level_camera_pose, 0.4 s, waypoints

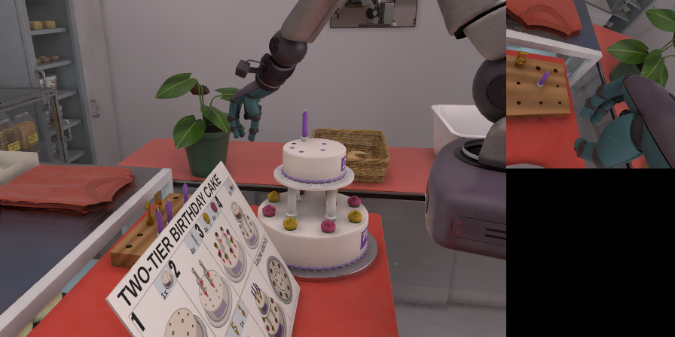R -25 288 1020, -3 100 1, -68 -3 73, 25, tips 15 27 124, 24 67 125, 6 67 125, -10 40 65, -22 39 59. Base. Camera 539, -1 35 94, 100 2 0
R494572505497600501432497573025t500500500i500500500m500500500r500500500l500500500 B500500500

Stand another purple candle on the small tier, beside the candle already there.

R459599517499600500420499559025i500501500l501500499
